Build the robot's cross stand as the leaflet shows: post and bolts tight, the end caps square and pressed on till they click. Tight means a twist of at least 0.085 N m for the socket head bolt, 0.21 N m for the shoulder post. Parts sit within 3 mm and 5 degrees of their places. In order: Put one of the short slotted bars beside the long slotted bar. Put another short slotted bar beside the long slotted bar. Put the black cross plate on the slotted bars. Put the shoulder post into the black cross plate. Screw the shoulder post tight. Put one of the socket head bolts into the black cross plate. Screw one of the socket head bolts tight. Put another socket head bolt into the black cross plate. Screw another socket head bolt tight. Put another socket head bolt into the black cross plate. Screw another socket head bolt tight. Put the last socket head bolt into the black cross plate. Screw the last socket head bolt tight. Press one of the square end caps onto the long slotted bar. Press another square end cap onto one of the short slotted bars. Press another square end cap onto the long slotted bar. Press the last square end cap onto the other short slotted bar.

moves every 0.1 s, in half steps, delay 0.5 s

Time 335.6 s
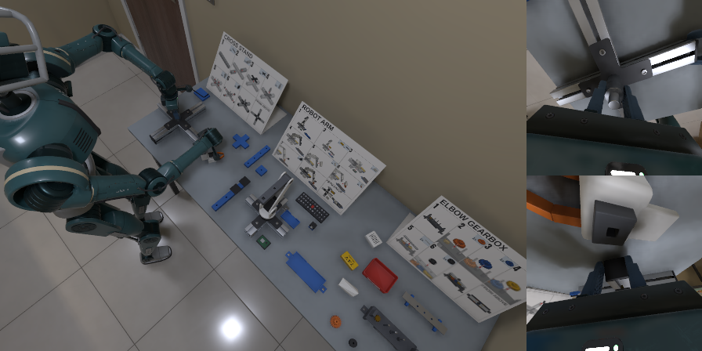C563 R440789433460583539430500429037e412735355 L412773460500600500518500402029e349703500

hold
R500500500
hold
hold
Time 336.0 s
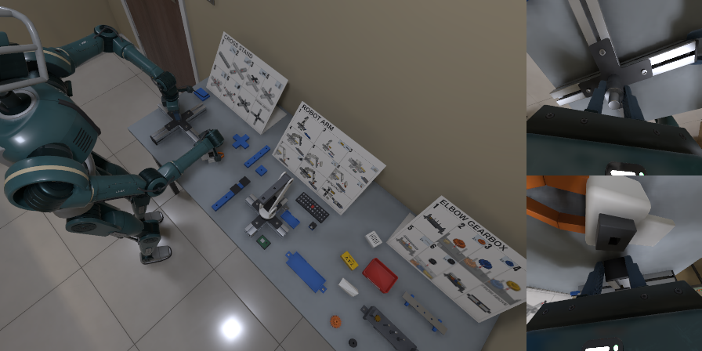C563 R441789432460582540430500429037e412735355 L413773458500600500518500402029e350703499

hold
R500500498500500500518
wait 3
R500498500
R506478495
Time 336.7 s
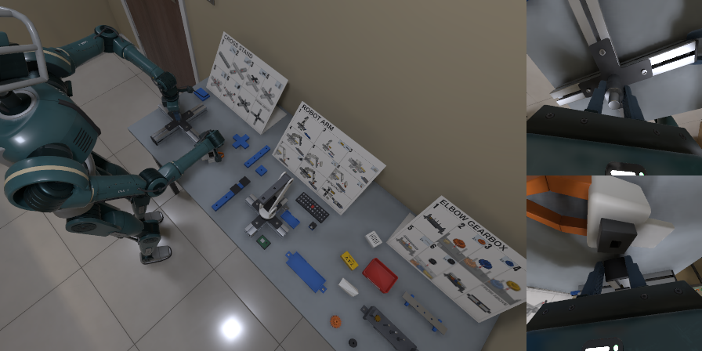C563 R441789432459582540430500429037e412735355 L413773458500600500518500402029e350703499

R513452487
R518436480502496496500 L498488500500502500500
R522438474501492488500 L500476500500504500500
R527458463500482476500 L502472500500514500500
